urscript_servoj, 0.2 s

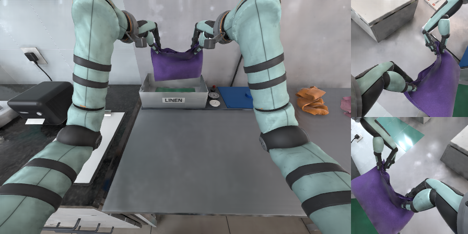R joints 89 25 -9 88 62 -95 43, 688 -53 251, 51 26 -82, 73 37 57, 0, tips 13 31 105, 19 43 106, 4 43 106. L joints 88 24 -4 88 62 -98 40, 690 75 252, 50 -25 -83, -74 37 -56, 0, tips 11 -33 106, 14 -45 106, 4 -44 106. Torso joints 136. Base. Head 1 27. Camera 231 2 357, 73 2 -68, 2 -100 -1
servoj([1.5544, 0.4436, -0.1558, 1.5396, 1.0787, -1.6583, 0.7493]) # right
rq_move(255) # right
set_thumb([0.013, 0.031, 0.105]) # right
set_index([0.019, 0.043, 0.106]) # right
set_middle([0.004, 0.043, 0.106]) # right
servoj([1.5345, 0.4230, -0.0635, 1.5442, 1.0894, -1.7174, 0.6989]) # left
rq_move(255) # left
set_thumb([0.011, -0.033, 0.106]) # left
set_index([0.014, -0.045, 0.106]) # left
set_middle([0.004, -0.044, 0.106]) # left
set_torso([0.136])
set_base([0.000, 0.000, 0.0000])
set_head([0.0247, 0.4734])

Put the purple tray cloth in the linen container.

servoj([1.5862, 0.4265, -0.1613, 1.3973, 1.0406, -1.5211, 0.6295]) # right
set_thumb([0.015, 0.054, 0.096]) # right
set_index([0.016, 0.029, 0.100]) # right
set_middle([0.004, 0.036, 0.102]) # right
servoj([1.5567, 0.4293, -0.0563, 1.4009, 1.0591, -1.5662, 0.5501]) # left
set_thumb([0.015, -0.056, 0.096]) # left
set_index([0.016, -0.029, 0.100]) # left
set_middle([0.004, -0.036, 0.102]) # left
set_base([0.000, 0.000, 0.0001])
set_head([0.0266, 0.4745])
